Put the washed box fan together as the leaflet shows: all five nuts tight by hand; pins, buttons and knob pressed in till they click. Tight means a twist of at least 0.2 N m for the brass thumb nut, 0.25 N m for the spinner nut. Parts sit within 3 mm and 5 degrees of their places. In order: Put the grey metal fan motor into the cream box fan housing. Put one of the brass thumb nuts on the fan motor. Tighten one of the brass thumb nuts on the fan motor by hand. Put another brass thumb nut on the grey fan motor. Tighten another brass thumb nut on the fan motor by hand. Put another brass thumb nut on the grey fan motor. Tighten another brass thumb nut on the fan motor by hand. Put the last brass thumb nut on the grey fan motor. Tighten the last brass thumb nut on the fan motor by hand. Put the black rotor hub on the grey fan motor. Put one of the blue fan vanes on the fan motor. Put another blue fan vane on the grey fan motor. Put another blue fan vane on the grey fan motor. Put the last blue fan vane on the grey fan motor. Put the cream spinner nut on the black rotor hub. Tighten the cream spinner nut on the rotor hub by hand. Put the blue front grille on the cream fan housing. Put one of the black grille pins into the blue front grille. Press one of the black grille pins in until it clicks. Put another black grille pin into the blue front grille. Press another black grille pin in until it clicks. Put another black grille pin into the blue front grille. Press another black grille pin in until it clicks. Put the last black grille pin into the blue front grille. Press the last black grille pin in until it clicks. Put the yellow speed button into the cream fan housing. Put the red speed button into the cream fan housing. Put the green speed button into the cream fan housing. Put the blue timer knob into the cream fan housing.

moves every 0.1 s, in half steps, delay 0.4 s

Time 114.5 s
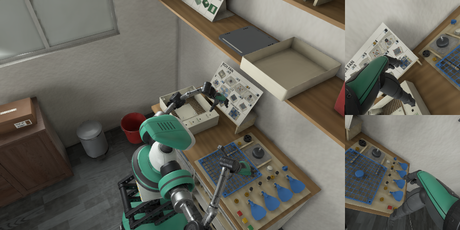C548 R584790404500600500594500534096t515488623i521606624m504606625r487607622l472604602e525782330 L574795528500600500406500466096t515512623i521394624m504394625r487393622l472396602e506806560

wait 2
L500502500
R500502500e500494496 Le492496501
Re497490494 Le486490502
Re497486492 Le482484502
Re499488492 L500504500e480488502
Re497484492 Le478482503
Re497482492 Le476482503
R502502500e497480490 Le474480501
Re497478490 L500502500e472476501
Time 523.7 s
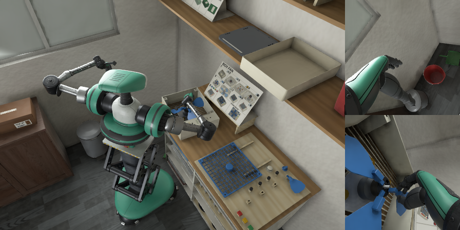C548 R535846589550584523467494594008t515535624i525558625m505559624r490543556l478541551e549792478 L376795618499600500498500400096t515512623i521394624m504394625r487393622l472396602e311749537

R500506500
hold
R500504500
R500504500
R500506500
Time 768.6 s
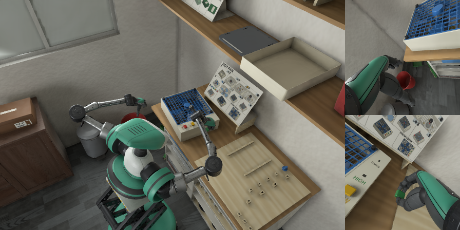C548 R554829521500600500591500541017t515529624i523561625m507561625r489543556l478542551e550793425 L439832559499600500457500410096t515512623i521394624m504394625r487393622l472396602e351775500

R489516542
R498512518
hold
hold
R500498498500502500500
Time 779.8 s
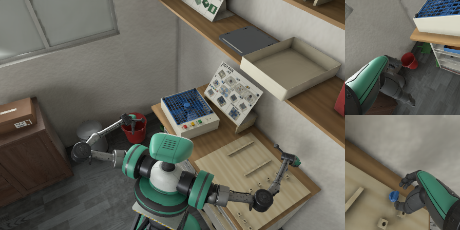C548 R686855454500600500588500548042t515518625i524575626m507575626r490540566l479540559e611808376 L429832520499600500498500400096t515512623i521394624m504394625r487393622l472396602e374774430

R500500502
Re500492500
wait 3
R500516498500496500500
R500530496498494500500
R500534496
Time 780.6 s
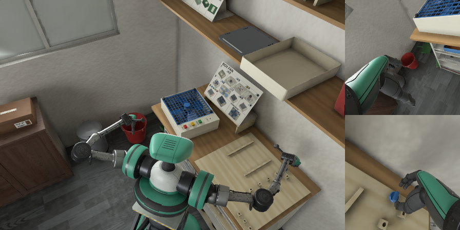C548 R686855454500600500588500548042t515518625i524575626m507575626r490540566l479540559e611807376 L429832520499600500498500400096t515512623i521394624m504394625r487393622l472396602e374775430

R500530500500498500500
R500518500
hold
hold
hold
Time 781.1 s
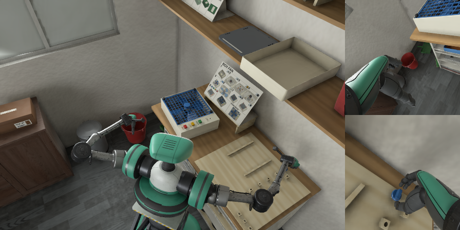C548 R686862454500600500586500551042t515518625i524575626m507575626r490540566l479540559e611808376 L429832520499600500498500400096t515512623i521394624m504394625r487393622l472396602e374775430

hold
Rt500503500i500495500m500497500
Rt500506500i500493500m500494500
Ri500493500
Rt500505500i500493500m500494500
Rt500505500i500498500m500494500
Rt500501499i499497499m500499499
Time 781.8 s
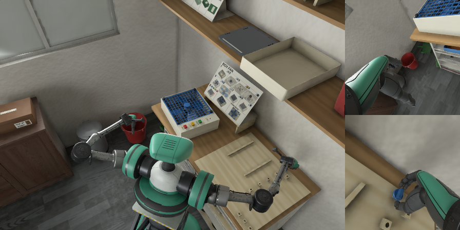C548 R686863454500600500586500551036t515521625i524571626m507572626r490540566l479540559e611808376 L429832520499600500498500400096t515512623i521394624m504394625r487393622l472396602e374775430

Rt501508498i499494498m499497498r500500499
Rt501513497i499491498m499494498r500500497l500500497
Rt501513497
Rt501513497m500494498r500500497
Rt500513497m500492497r500500497l501501498
R500500500m500491497r500500497l501501498
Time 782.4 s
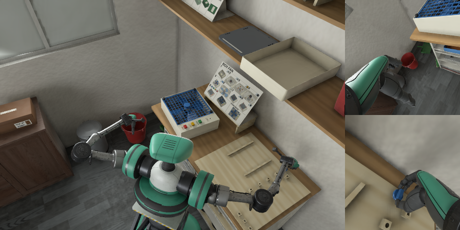C548 R686863454500600500586500551028t515524624i524567626m506568625r490540565l479540558e611808376 L429832520499600500498500400096t515512623i521394624m504394625r487393622l472396602e374775430

Rt500513497r500500497l500501498
Rr500500497l500500498
Rt500514497i499495499l500500498
R500496500r500501497l500501498
R500476500t499514496l500501498
R500452500i499495498m500490496
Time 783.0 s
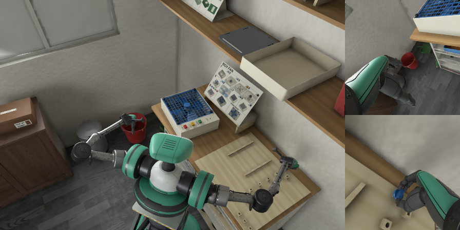C548 R686863454500600500586500551025t516526624i524563625m506568626r490540560l479541554e611808376 L429832520499600500498500400096t515512623i521394624m504394625r487393622l472396602e374775430

R498428498t499515496r500501499
R498412500m500489496
R493404505r499502499
R483404512t500516496
R465410526500502500500
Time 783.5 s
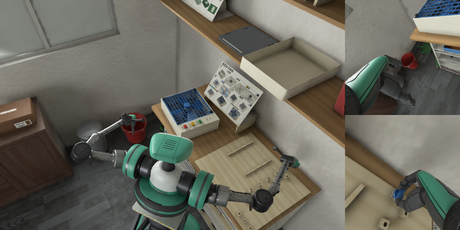C548 R686854454500600500586500551024t515527624i524562625m506569625r490541557l478542551e611807376 L429832520499600500498500400096t515512623i521394624m504394625r487393622l472396602e374775430

R447422545
R427444561498502500500e503482524
R412468573498504500500e504482530
R405486580500504500500
R403498582500504500500
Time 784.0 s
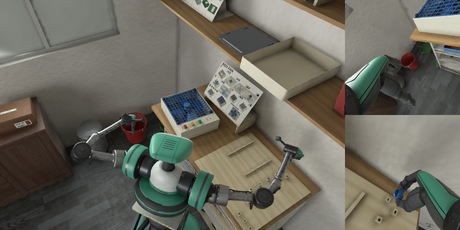C548 R679830460500600500587500550023t515527624i524562625m506569625r490543556l478542551e612803379 L429832520499600500498500400096t515512623i521394624m504394625r487393622l472396602e374775430

R401500585
R399500585500504500500
R399500585
R399500585500502502500e491482574
R401500583498504502500e485480578
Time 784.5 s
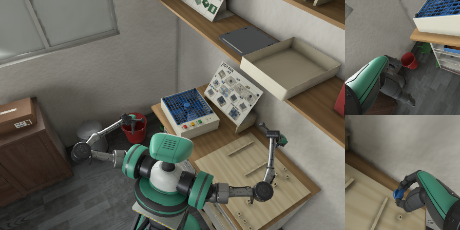C548 R657826478500600500588500547023t515527624i524562625m505569626r490543556l478542551e612800389 L429832520499600500498500400096t515512623i521394624m504394625r487393622l472396602e374775429

R401500583t499516496m501488496e480484585
R399504583500504500500e474490588
R401498585e466488589
R401498585500504500500e457486590
R399500583500504502500
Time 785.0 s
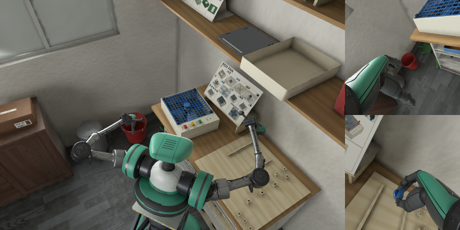C548 R627826503500600499590500544023t515527624i524561625m506569626r490543556l478542551e609797409 L429832520499600500498500400096t515512623i521394624m504394625r487393622l472396602e374774430

R399500583
R399500583500502500500
R399500583500504500500i499498500m499487495
R401500583500504500500e401488583
R407502578502504500500
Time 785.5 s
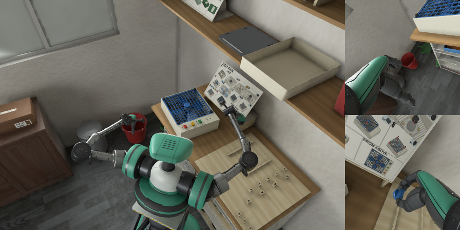C548 R602826523500600499591501541023t514527624i524561624m507569626r490543556l478542551e596794433 L429832520499600500498500400096t515512623i521394624m504394625r487393622l472396602e374775430

R418500568
R441510547502502500500
R467518528
R488514514
hold
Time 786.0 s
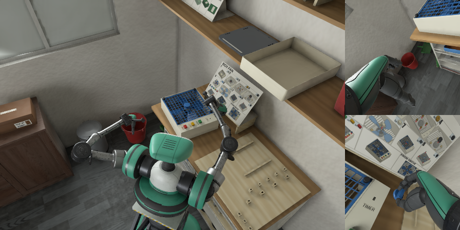C548 R574826546500600499593501538023t515527624i524562625m506569626r490543556l478542551e569792454 L429832520499600500498500400096t515512623i521394624m504394625r487393622l472396602e374774430

hold
hold
hold
hold
R500498498
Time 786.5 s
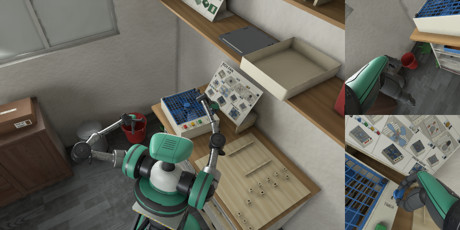C548 R570829550500600500593500537023t515527624i524562625m506569626r490543556l478542551e562793457 L429832520499600500498500400096t515512623i521394624m504394625r487393622l472396602e374774430

hold
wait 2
R500512498500492500500
R500526498500484500500
R500532498500482500500
R498526498500484500500
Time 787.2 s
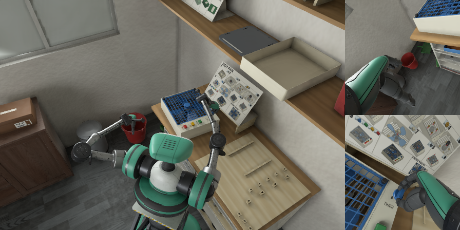C548 R570829550500600500592500538023t515527624i524562625m506569626r490543556l478542551e563793457 L429832520499600500498500400096t515512623i521394624m504394625r487393622l472396602e374774430

R498514498500490500500
R498504498
hold
hold
R502500500
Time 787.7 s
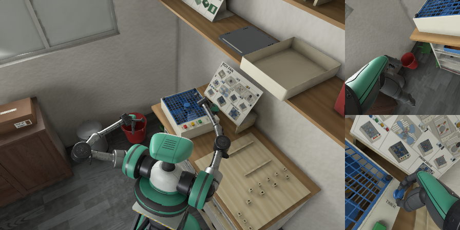C548 R569835550500600500587500549023t515527624i524562625m506569626r490543556l478542551e570797455 L429832520499600500498500400096t515512623i521394624m504394625r487393622l472396602e374774430

R502504500
R500506500
R500506500
R500504500
R500504500
R500504500
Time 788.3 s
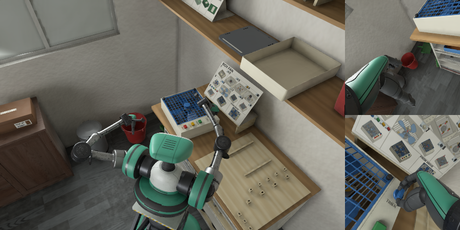C548 R569836550500600500587500549023t515527624i524562625m506569626r490543556l478542551e570797455 L429832520499600500498500400096t515512623i521394624m504394625r487393622l472396602e374774430

R500506500t499515495m500486494
R500506498
R500506498
R500506500
R500506500
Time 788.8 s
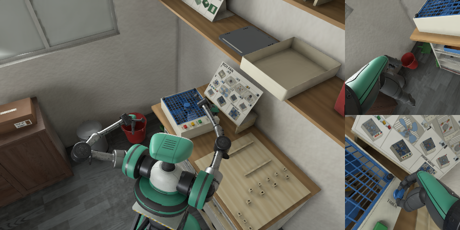C548 R569837550500600500587500549023t515527624i524562625m506569626r490543556l478542551e570798455 L429832520499600500498500400096t515512623i521394624m504394625r487393622l472396602e374774430

R500506500
R500506500
R500506500
R500504498
R500504498
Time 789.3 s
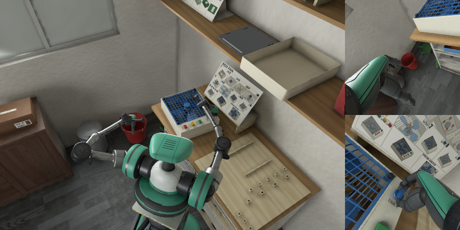C548 R569839550500600500587500549023t514527624i524561625m506569625r490543556l478542551e570799455 L429832520499600500498500400096t515512623i521394624m504394625r487393622l472396602e374774430

R500504500e500494500
hold
hold
hold
Rt499508498i500499500m500493498
